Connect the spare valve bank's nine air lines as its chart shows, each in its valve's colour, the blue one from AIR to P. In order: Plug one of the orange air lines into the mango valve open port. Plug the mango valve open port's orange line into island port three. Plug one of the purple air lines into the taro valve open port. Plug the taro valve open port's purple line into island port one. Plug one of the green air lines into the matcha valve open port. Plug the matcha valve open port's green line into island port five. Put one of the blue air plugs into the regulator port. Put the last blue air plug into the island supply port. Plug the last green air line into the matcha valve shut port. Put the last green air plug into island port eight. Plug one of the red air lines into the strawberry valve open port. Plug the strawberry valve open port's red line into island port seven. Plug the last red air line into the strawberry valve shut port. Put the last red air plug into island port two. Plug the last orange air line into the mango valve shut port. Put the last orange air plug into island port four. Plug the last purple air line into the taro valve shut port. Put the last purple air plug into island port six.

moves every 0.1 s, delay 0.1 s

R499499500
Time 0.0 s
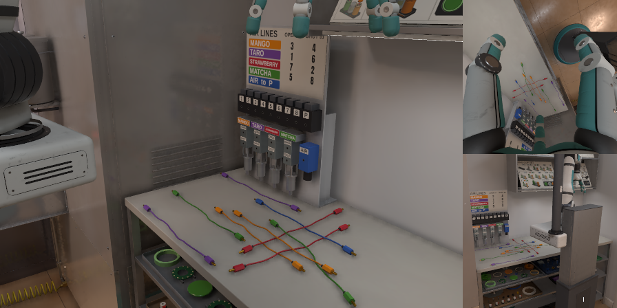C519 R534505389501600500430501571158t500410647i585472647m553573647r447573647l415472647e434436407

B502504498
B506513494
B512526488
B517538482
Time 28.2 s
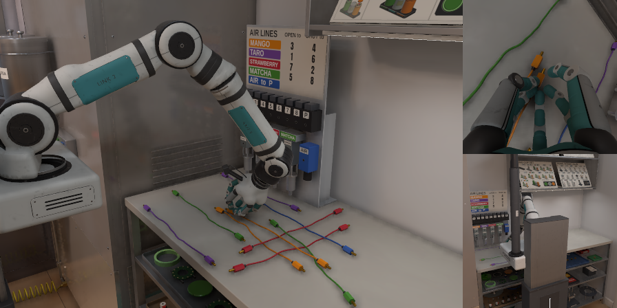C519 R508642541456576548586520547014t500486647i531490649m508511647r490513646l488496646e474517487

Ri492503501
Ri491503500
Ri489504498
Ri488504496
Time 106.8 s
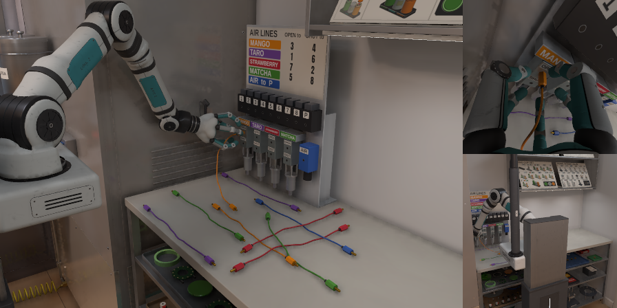C519 R507604611588531536529526408056t500463647i535489646m521529647r480528647l469490646e427506528

Rr499501500
R499498498
R493497496
R487495494
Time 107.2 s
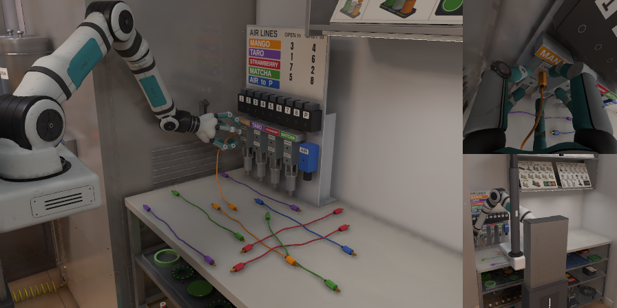C519 R507604611588531536529526408057t500463647i535489646m521529647r479529647l466489646e427506528

R485493493
R483493491
R477495485
R470498478
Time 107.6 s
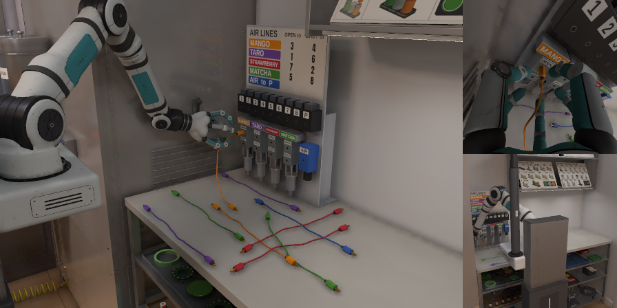C519 R499602608588531536529526408057t500463647i535489646m521529647r478530647l466489646e423502526

R467499475
R466499474
R466499475
R468499476
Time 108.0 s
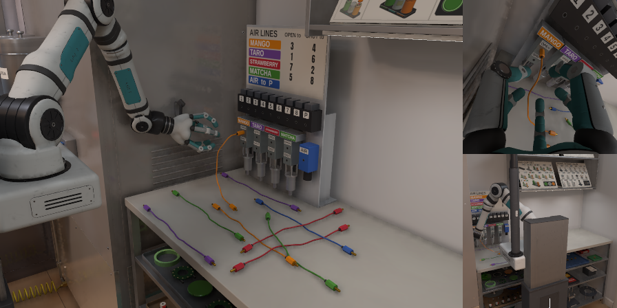C519 R485602597588531537529526408057t500463647i535489646m521529647r478530647l466489646e417496523

R473499479
R480499484
R490499491
hold
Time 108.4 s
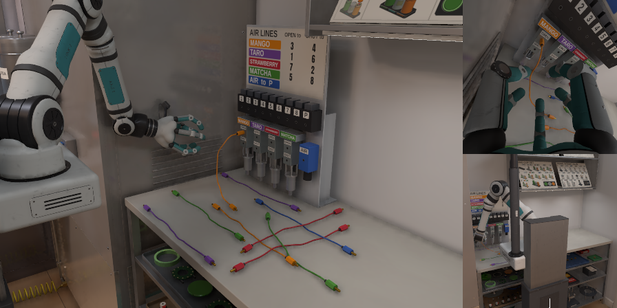C519 R474602590588531536529526408057t500463647i535489646m521529647r478530647l466489646e411492520

R500499499
hold
R499499498499500500500t500495498i532489504m503505498r497505498l467490504
R499499496496498500500t500498494i578474483m501502494r499502494l422475483
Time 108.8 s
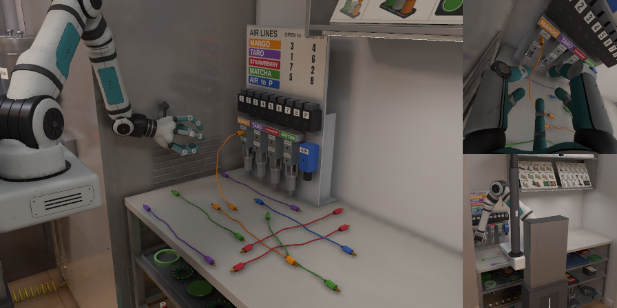C519 R474602590588532536529526408058t500463647i536489647m522529647r478530647l464488647e410492520

R498499494492495499500t500503490m499498490r501498490l429477480
R498499491487492499500t500508488m496494488r504494488
R497500489482490499500t500510492m495493492r505493492
R496500489481489498500t500508496m494492496r506492496
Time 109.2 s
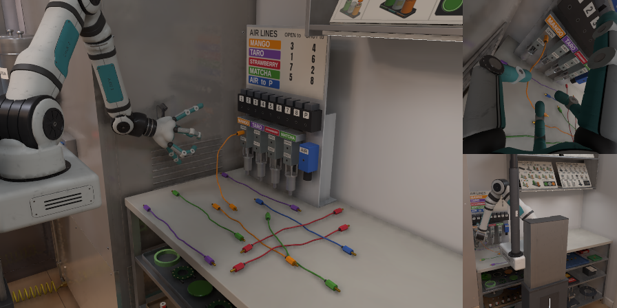C519 R473602587585536539537511408050t500467635i610464631m519526635r481527635l390464631e410489518

R496500488481488498500m494492499r506492499
R497500488482488498500t500503500m496495500r503496500
R497499488482488498500t500503500r502497500
R496500488482487498500t500498501m499499499r501499499
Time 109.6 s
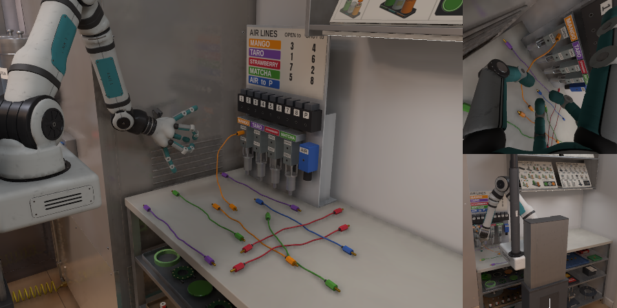C519 R471603582578546542555480419032t500474633i612463629m513519633r486519633l388464629e411483510

R496500488483486497500t500502497i498501502m497495497r504495497l502501502
R497500488483486497500t500502500i501500500m500499500r501499500l499500500
R497500488483486497500t500503499m499499500r500499500l500499500
R497500488483486497500t500506498i498501502m497497498r502497498l504501503
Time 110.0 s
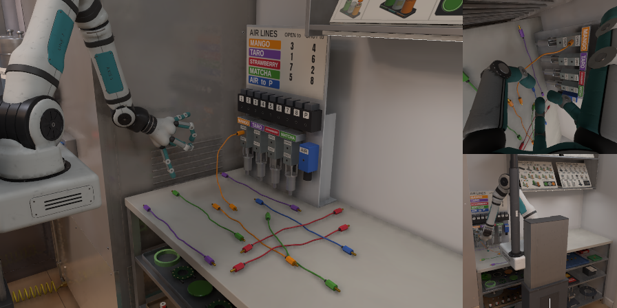C519 R470604578572553544567461437027t500476632i613463629m512516632r488517632l387464629e411480506

R497500489484486496500t500502501i500500499m501501501r499501501l500499500
R498500489484485496500t500500501l498500499
R499500489484485496500i503499497m502503501
R499501489485485496500i502499498
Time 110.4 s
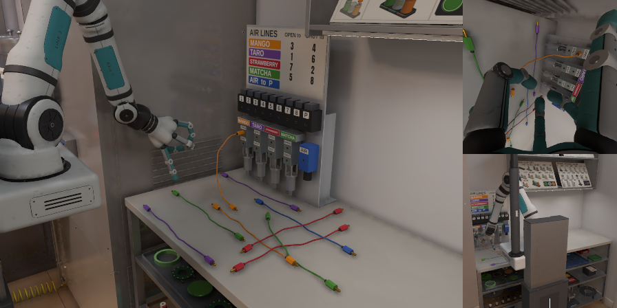C519 R469604574566560545575444466027t500478632i610464632m512517633r487517632l387463629e412477500

R500502490485485496500
R501502491485484496500i504499496
R501502491485484495500
R502503491486484495500l498499498
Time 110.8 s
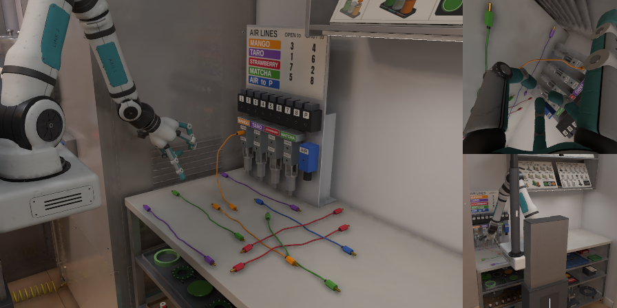C519 R469606570559567546575434498028t500478632i610464632m513518632r487517633l388464631e413475495

R503503491486484495500
R504503491486484495500
R504503492486483495500
R505503493487483495500
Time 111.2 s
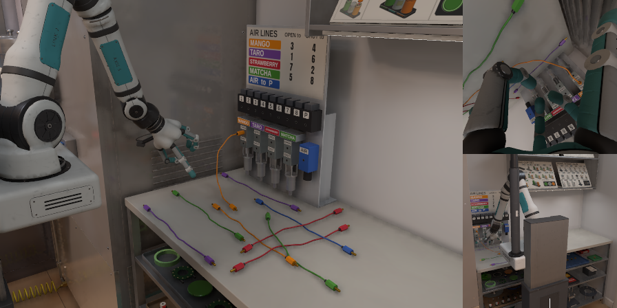C519 R470608567553572544566432531028t500478632i611464631m513518632r487518633l387463629e414474493

R505503493487483495500l501500500
R506504493487483495500
R506505494488483495500
R507505494488483494500
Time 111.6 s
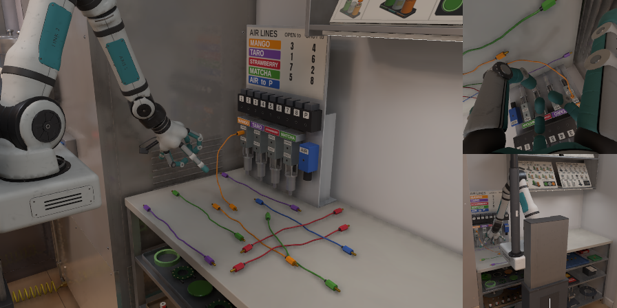C519 R472610564548577543549436560028t500478632i611464631m513518632r487518633l388464629e416474491

R508504494488482494500l499500500
R509505495488482495500l500500501
R509506495488482495500l500500501
R509506495488482495500
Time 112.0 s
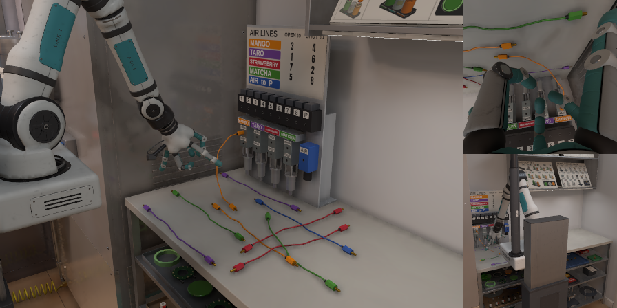C519 R476613562543581541524447581028t500478632i611464631m513518632r487518633l387463629e419475492

R509505495489482495500
R509505495489482496500l499500499
R510505495489482497500
R507504496492486498500
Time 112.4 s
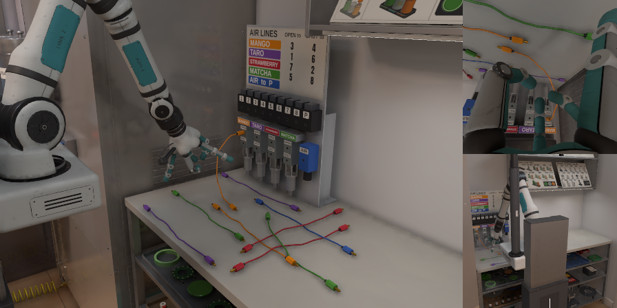C519 R480615561537585537496461592028t500478632i611464631m513518632r487518633l389464631e422476493

R504502497495492500500
R502501498497496501500
hold
R500499499499499500500
